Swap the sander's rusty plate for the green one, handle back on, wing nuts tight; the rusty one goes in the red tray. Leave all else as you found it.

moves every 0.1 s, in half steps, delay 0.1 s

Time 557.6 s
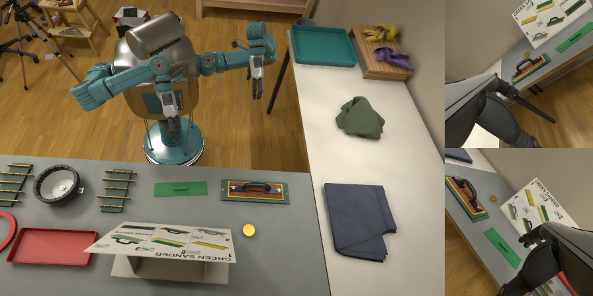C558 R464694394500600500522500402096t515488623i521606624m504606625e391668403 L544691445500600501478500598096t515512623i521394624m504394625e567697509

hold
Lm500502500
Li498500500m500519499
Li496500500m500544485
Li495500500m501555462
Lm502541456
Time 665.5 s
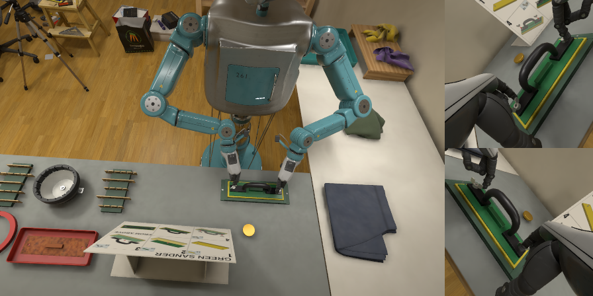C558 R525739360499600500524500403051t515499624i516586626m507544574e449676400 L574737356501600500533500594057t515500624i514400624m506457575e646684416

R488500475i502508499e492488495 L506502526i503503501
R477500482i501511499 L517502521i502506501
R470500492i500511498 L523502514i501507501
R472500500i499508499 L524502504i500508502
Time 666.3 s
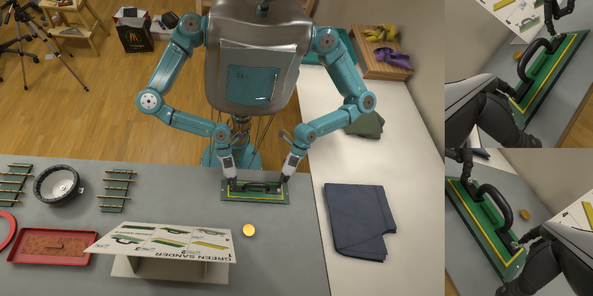C558 R519739358500600500526500403059t515499624i519601625m507544574e444673402 L579738360501600500534500594053t515500624i517408626m506457575e652682420

Ri496494501 Li497501500
Ri496494501 Li497500500
Ri496494501 Li498499500
R498500506i497493500 L506500494i498498500
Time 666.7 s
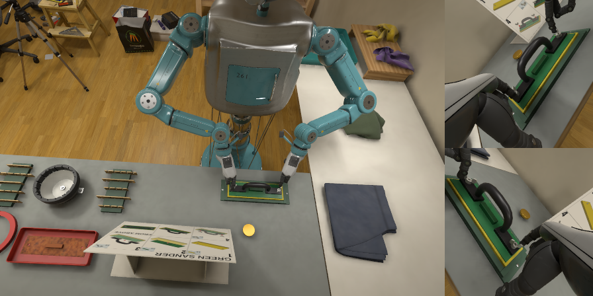C558 R519739358500600500526500403057t515499624i515598625m507544574e444673402 L579738360501600500534500594052t515500624i515409626m506457575e652682420

R495500516i499494500 L513500489i498498499
R497502522i500495500 L515500481i498497499
R502502526i501495501 L512498475i499497499
R510500525 L504496472i499496499
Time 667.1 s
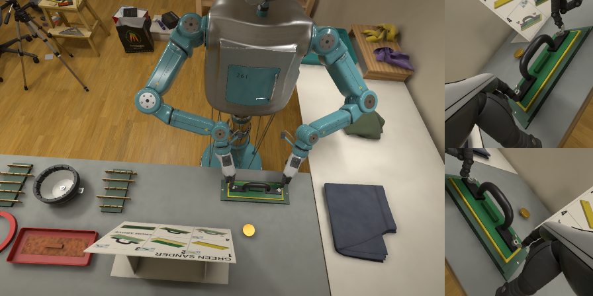C558 R519739361499600500525500403056t515499624i513595624m507544574e443674403 L581738357501600500534499594052t515500624i514409626m506457575e652681420

R519502521i502495501 L492498473i500495499
R525502514 L481498479i500494499
R530502504 L477498486i500493499
R529502492i502499501 L474498494i500493499
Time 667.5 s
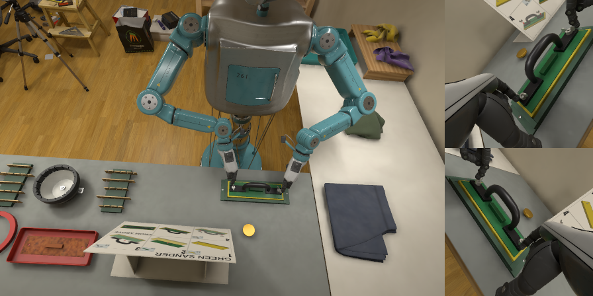C558 R523739364499600500525500403053t515499624i514590625m507544574e446676403 L579738353501600500533499594053t515500624i513407625m506457575e649682417

R523500483i502501501e523496483 L472500506i501494499
R514498475i502503500 L475500516i502496500
R506498472i502505500 L482500523i503498500
R496500474i501507499 L490500525
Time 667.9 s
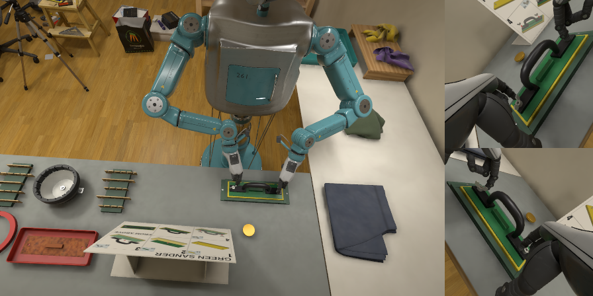C558 R526739360499600500525500403052t515499624i516587626m507544574e450675400 L575738355501600500533500594057t515500624i514400624m506457575e647684416

R485500477i501508499 L500500530i503503501
R477498482i500508499 L510500527i502505501
R473498490i499507499 L517500521i502507502
R472500500 L521502513i500509502
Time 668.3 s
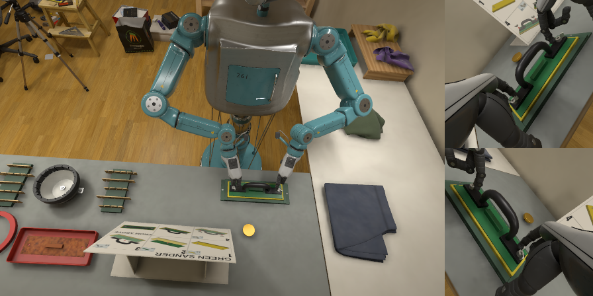C558 R523739357499600500526500403055t515499624i518593626m507544574e447674400 L576738360501600500533500594058t515500624i517399624m506457575e649683419

R473500510i498504499 L526502504i499510502
R479502519i497501499 L526502494i499509502
R484502523 L523500483i498507501
R494502528i497496500 L516500475
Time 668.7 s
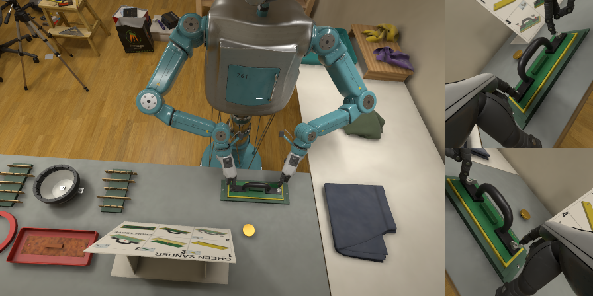C558 R519739359500600500526500403059t515499624i516601624m507544574e443674403 L581738359501600500534500594052t515500624i518410627m506457575e652681421

R504502528i497494501 L506498472i497500499e497492484
R514502525i498492501 L496498474i497497499
R523502520i500490502e516504493 L485498477i498494499
R529502512i502489502 L479500485i498492499
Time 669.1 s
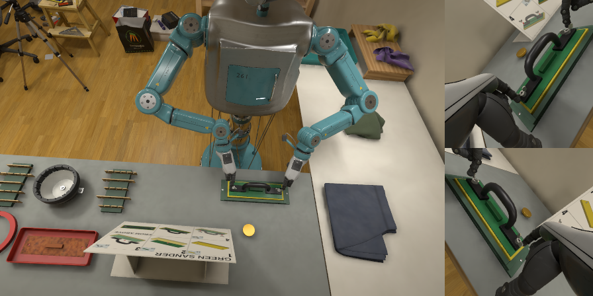C558 R520739363499600499525500403058t515499624i512601623m507544574e445675403 L581738355501600500534499594050t515500624i515414626m506457575e650681417

R530502502i504489502 L474500492i499491499
R528504494 L472500502i500490498
R525504486i505492502 L471502510i501491498
R519504483i505495502 L477502521i502494499
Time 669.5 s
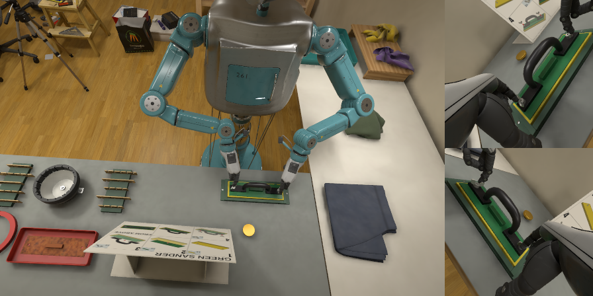C558 R524739361499600499523499403053t515499624i512589625m507544574e449676401 L575738354501600500533500594055t515500624i512404624m506457575e647683415

R511506481i506499501 L488502527i503498500
R505508484i506504501 L498502526i504501501
R499508490i506509501 L507504522i503504501
R496508496i506514500 L509504517i503506502
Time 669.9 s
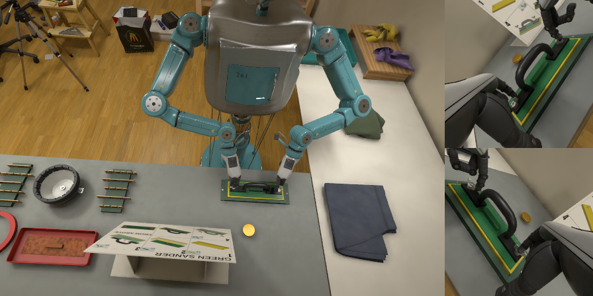C558 R524738357499600499524499403048t515499624i515579626m507544574e449675400 L574738358501600500533500594058t515500624i515398624m506457575e648684418

R500510498i505518499 L507502508i501509502
Ri503521498 Li500511502
Ri502524498 Li499512502
Ri502526497 Li499513502
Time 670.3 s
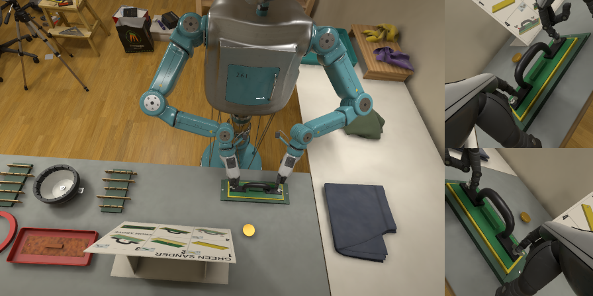C558 R523738357499600499525499403048t515499624i517580626m507544574e448675401 L575738359501600500533500594057t515500624i517399624m506457575e648683418

Ri502528496 Li499513502
Ri501518495 Li499514502
Ri497495501
Ri496489502 L496504500502488498500i498513502
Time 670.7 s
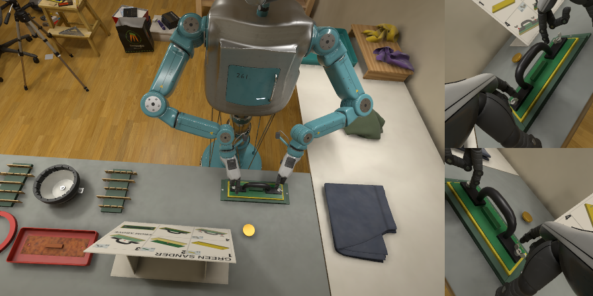C558 R524740357499600500525500403062t515499624i519607623m507544574e448675400 L575738358500600500534500594055t515500624i517403625m506457575e648683418

Ri497489502 L488506493502474498500
Ri499494501 L484506495500466500500
L486504499500466500500
L490502505502468500500i499505500
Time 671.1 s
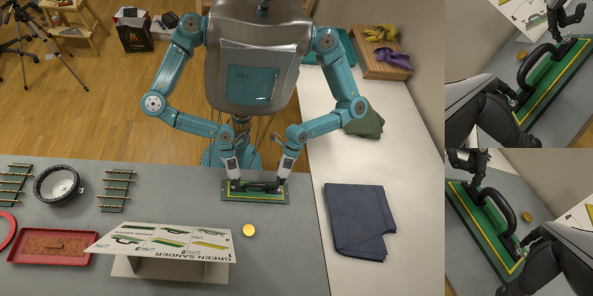C558 R524740357499600500525500403055t515499625i515595625m507544574e448675400 L572738357500600500513500599051t515500624i515411626m506457575e641689417

L493502508502470498500i499503500
L499504510500480498500i499502500
L505504512i499502500
L509504515i499502500
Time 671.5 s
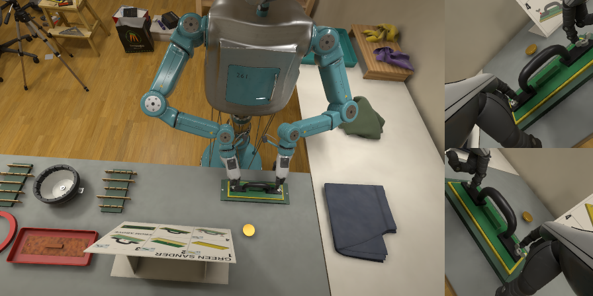C558 R523740357499600500525500403055t515499624i515594625m507544574e448675401 L571738358501600500500500600053t515500624i515408626m506457575e637692417

L513506515i499503500
L517506513e516492505
L519504513
L521504511i496508501
